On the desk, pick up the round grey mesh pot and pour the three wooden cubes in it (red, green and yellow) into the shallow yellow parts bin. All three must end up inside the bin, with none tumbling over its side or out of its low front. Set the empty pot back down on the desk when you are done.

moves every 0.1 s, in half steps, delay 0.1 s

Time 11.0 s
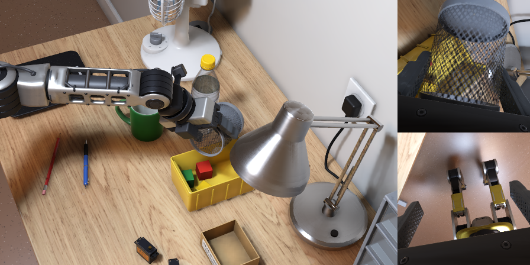C549 R440704323500600500467500406110e411682266 L522762478558580516580448470079e419719465

L446482477467492514500
L441484474467492514500
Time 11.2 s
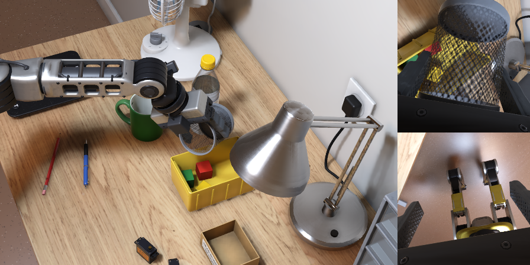C549 R440704323500600500467500406110e411682266 L517760476554584507583449479079e416718466

L436484471467492514500e462492515
L432486470467492514500
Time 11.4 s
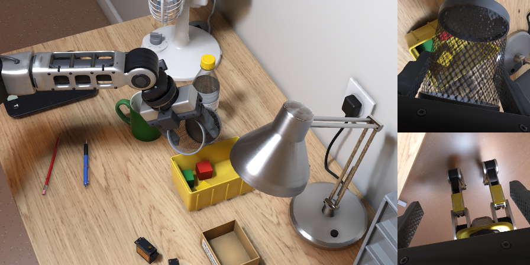C549 R440704323500600500467500406110e411682266 L508758472548587496587451490079e410716468

L431488469465492513500
L432492467466492516500
